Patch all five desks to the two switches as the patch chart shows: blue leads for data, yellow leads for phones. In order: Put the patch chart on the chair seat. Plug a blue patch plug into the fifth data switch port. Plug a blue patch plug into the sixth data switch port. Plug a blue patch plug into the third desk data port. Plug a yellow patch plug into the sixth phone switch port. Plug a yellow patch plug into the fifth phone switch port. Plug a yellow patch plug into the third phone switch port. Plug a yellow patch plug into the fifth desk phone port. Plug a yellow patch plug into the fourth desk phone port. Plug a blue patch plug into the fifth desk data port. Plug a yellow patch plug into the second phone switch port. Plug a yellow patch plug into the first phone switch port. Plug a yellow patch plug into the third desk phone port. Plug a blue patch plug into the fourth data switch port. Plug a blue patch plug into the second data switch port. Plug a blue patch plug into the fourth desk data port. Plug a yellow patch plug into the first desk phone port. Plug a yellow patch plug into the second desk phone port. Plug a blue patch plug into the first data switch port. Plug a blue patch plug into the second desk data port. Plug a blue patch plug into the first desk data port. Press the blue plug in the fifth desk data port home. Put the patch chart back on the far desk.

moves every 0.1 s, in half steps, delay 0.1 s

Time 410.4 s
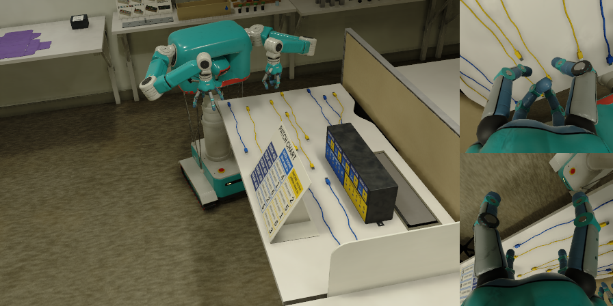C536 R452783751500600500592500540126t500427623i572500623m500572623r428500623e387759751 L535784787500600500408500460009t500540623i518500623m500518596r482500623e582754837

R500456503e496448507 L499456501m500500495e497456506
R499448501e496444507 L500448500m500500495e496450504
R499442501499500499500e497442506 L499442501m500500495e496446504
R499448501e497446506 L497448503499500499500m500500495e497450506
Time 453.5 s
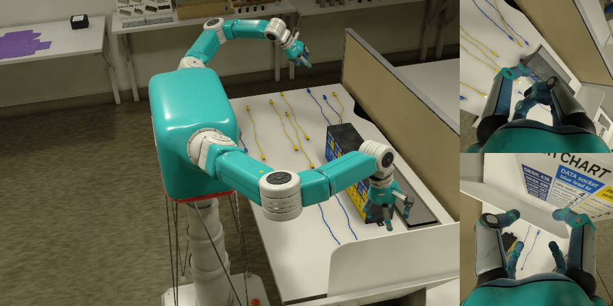C536 R593733490530595498407530520069t500458623i541500623m500541623r458500623e516680452 L563715695563577513575436516000t500485598i518500623m500516575r482500623e471687728

R515444610495468468500e530490523
R514444605496466469500
R511450592498470471500
R508460579501476476500
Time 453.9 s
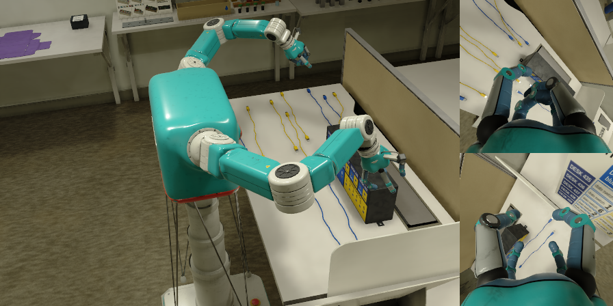C536 R597721515552585504415552495069t500458623i541500623m500541623r458500623e522679457 L563715695563577513575436516000t500485598i518500623m500515576r482500623e471687728

R506470559502482482500
R502480539501488488500
R500490520501494494500
hold
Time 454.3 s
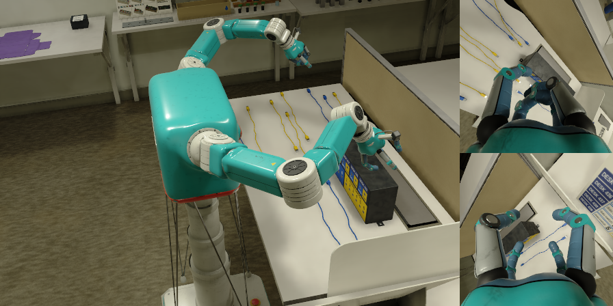C536 R599714528562577512425564484069t500458623i541500623m500541623r458500623e527679461 L563715695563577513575436516000t500485598i518500623m500516575r482500623e471687728

hold
hold
hold
hold
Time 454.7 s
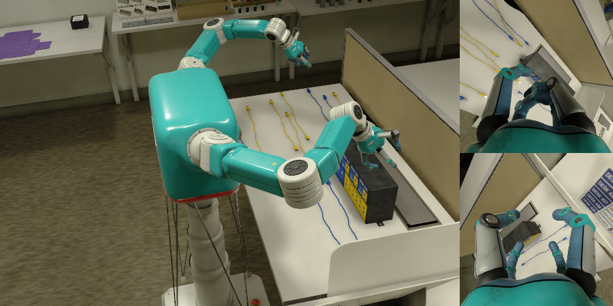C536 R599714529563577513425564484069t500458623i541500623m500541623r458500623e527679461 L563714695563577513575436516000t500485597i518500623m500515576r482500623e471687728

Rt500502500i490500501m500490501r510500501
Ri492500502m500494503r508500502
Ri491500501m500485497r509500501
Ri490500500m500485496r510500500
